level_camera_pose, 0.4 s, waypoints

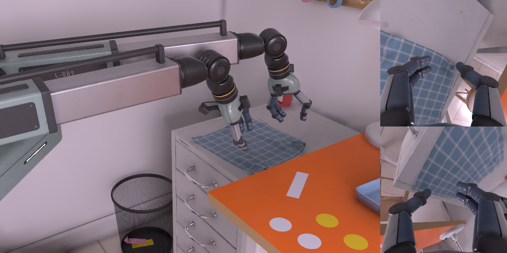R 144 530 1039, 37 88 29, 13 -36 92, 47, tips 0 -33 146, 12 32 146, -12 31 147. L 295 529 1167, 34 92 17, 82 -20 -53, 47, tips 0 32 146, 12 -31 146, -12 -32 147. Camera 1271, 0 44 90, 100 0 0
R536632510537588529513464592047t500500500i500500500m500500500 L574632542534592517582480447047t500500500i500500500m500500500

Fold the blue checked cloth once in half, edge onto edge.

R531632513531590530464482591047i500501500m500501500 L571631548529593524573494432046
